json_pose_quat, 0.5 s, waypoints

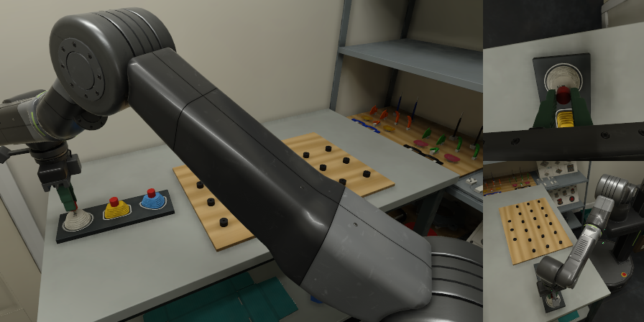R 641 418 73, 0 0 -100, 100 0 0, 19. Base. Camera -32 250 519, 80 -31 -52, -37 -93 -2
{"arm": {"position": [0.641, 0.418, 0.073], "rotation": [0.000, 0.708, 0.706, 0.000], "gripper": 0.019}, "base": [0.000, 0.000, 0.000]}

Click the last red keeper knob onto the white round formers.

{"arm": {"position": [0.642, 0.419, 0.057], "rotation": [0.001, 0.707, 0.707, 0.001], "gripper": 0.011}}
